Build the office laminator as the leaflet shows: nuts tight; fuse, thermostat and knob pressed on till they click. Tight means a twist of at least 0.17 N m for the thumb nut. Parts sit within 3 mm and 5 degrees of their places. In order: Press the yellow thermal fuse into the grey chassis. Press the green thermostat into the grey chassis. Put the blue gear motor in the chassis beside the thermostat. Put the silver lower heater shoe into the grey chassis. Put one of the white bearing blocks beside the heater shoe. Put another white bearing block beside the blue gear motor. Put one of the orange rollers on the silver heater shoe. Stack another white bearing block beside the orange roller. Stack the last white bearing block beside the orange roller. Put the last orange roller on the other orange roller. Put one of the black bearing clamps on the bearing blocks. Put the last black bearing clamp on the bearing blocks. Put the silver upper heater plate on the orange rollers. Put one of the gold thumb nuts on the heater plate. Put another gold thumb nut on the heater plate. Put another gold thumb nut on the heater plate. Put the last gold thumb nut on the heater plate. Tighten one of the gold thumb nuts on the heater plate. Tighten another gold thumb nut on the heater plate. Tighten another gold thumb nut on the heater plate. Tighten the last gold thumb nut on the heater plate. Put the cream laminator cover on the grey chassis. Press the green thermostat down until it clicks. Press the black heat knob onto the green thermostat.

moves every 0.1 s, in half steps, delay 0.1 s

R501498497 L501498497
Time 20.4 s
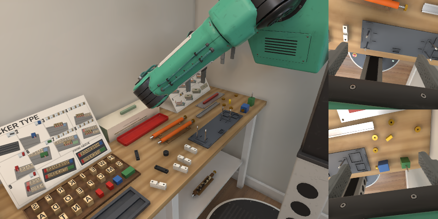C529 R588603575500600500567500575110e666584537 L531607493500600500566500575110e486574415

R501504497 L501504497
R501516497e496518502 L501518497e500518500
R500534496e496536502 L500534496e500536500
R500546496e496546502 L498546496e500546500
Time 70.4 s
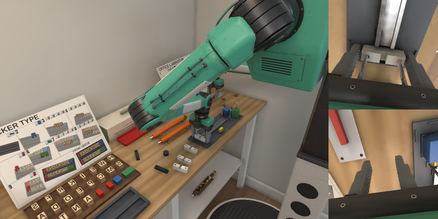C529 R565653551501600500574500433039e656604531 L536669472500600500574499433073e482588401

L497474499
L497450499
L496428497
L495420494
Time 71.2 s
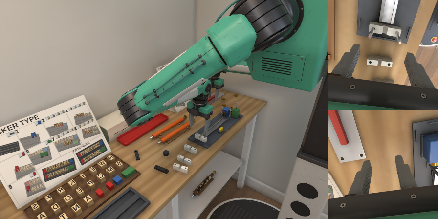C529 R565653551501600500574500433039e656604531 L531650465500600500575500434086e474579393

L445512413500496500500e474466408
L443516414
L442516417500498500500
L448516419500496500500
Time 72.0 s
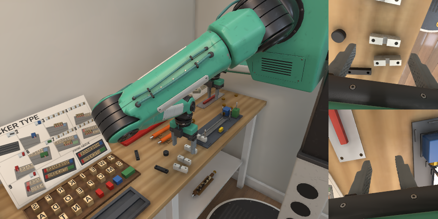C529 R565653551501600500574500433039e656604532 L512655436500600500578500437086e469567361

hold
hold
hold
L502502499500498500500
L504520500500496500500
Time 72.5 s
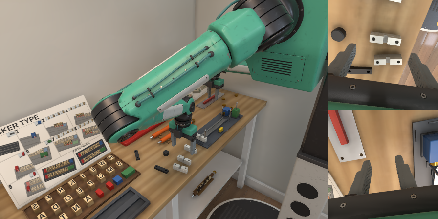C529 R565653551501600500574500433039e655604532 L512655437500600500578500437086e469567361

L509540500500494500500
L511556499500494500500
L507560501
L504554498e510520515
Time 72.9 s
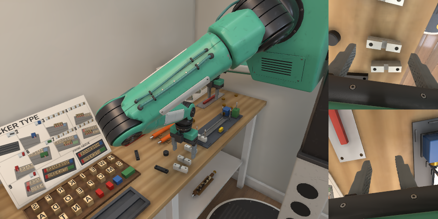C529 R565653551501600500574500433039e655604532 L513665437500600500580500440086e472573363

L503542496
L503522496
hold
hold
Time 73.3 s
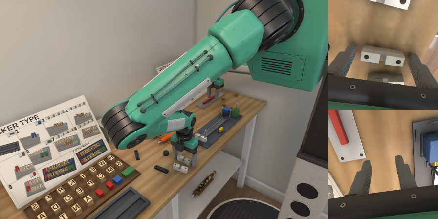C529 R565653551501600500574500433039e656604531 L514672437500600500580500440086e473575365

L502498499500500500467
hold
hold
hold
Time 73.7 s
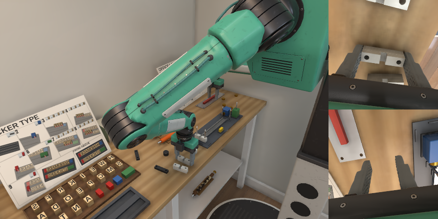C529 R565653551501600500574500433039e656604531 L514672437500600500580500440064e473575365

hold
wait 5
R501498520 L503468501
R498496543 L504438503
R498498565 L511430515
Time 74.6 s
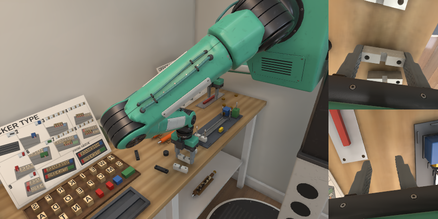C529 R564653557501600500574500433039e655603533 L514664437500600500580500440064e472572364

R499500578 L524438531
R498498585 L544446554500502500500
R499496582 L560452571e500524584
R501494566 L567458579500504500500
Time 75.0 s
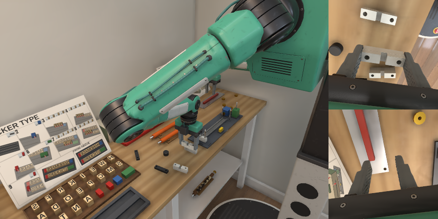C529 R564653572501600500574499433039e650600539 L522654448500600500580500439064e471574374

R503494547 L566462577
R502496523 L565466580500502500500
L568468583500502500500
L567478585
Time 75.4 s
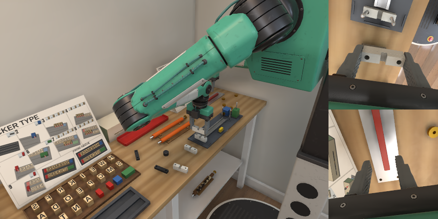C529 R564652579501600500574500433039e649598541 L536647465500600499578499438064e475581396

L567490585500502500500
L569496584502504499500e549520603
L575500584503504501500e555516602
L576500585
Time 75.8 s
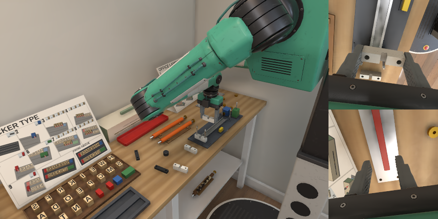C529 R564652579501600500574500433039e649598541 L551646484500600499577500436064e486586418

L576496590500502500500
L573496592
L569498589502504499500
L567498585
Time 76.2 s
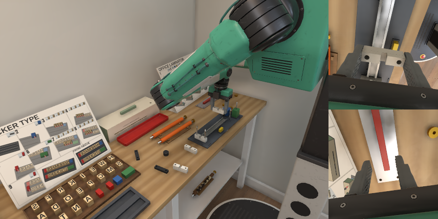C529 R564652579501600500574500433039e649598541 L566646504500600499576499435064e501588438

L564498578
L555498565503502501500
L543496548
L523496525
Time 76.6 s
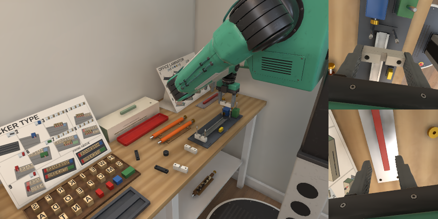C529 R564652579501600500574500433039e649598541 L578646519500600499575500434064e515586451

hold
hold
L498498496
hold
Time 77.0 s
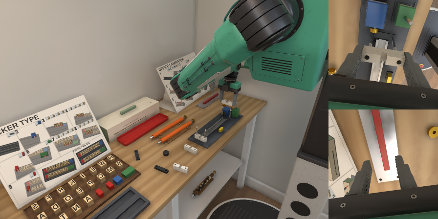C529 R564652579501600500574500433039e649598541 L579646520500600500575500434064e516586451

hold
L497512495
L494526492500502500500e499502498
L493530495
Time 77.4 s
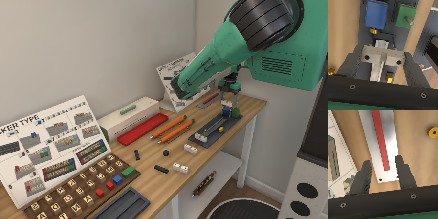C529 R564652579501600500574500433039e649598541 L578649519500600500574500433064e516587451

L496524497
L499514498
hold
hold
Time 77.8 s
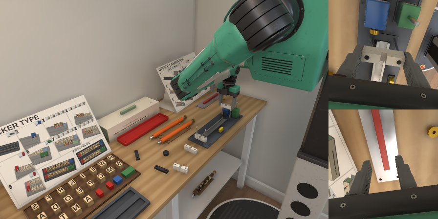C529 R564652579501600500574500433039e649598541 L578651519500600500574500433064e516587450

hold
L502504495500500500500
L504498494
L504498494498500501500
L500500496
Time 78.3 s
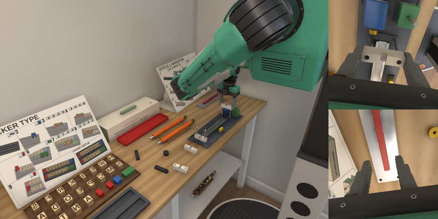C529 R564653579501600500574500433039e649598541 L578651519500600499574500433064e517587451

L500504496
L501506497
L501504497
hold
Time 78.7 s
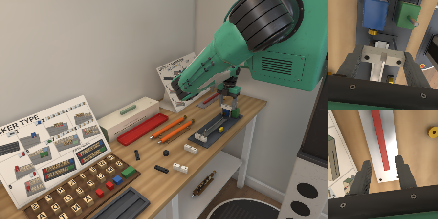C529 R564652579501600500574500433039e649598541 L578652519499600499574500433064e517587450

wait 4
L498498496
hold
hold
L500520496
L502542495
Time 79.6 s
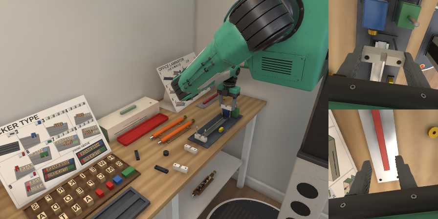C529 R564652579501600500574500433039e649598541 L578653519499600499574500433064e517588450

L502560495
L503564496
L503556496
L502538499
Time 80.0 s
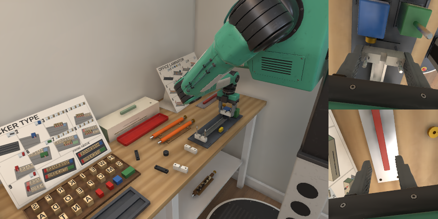C529 R564652579501600500574500433039e649598541 L578665519499600499574500433064e522591449

L501520497
L501506497
hold
hold
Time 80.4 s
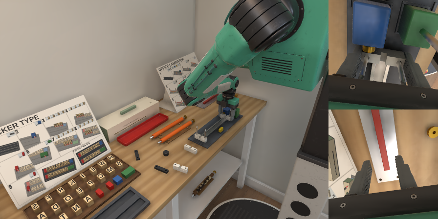C529 R564652579501600500574500433039e649598541 L578669519499600499574500433064e523592448

L499498498500500500500
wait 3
L501498497500500500514
L501498497500500500509
hold
